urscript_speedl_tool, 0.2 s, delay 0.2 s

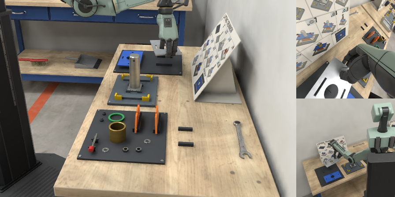R 99 531 1449, -5 93 36, 12 36 -92, 30, tips 20 31 148, 30 81 150, 8 80 149, -13 52 68. Base. Camera 1512, 1 47 88, 100 -1 0

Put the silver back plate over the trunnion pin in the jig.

speedl(in_tool([-0.063, 0.131, -0.163, -0.01, -0.26, -0.52]), a=5)
rq_move(221)
set_thumb([0.000, 0.000, 0.000])
set_index([0.000, 0.000, 0.000])
set_middle([0.000, 0.000, 0.000])
set_ring([0.000, 0.000, 0.000])
set_base([0.000, 0.000, 0.00])
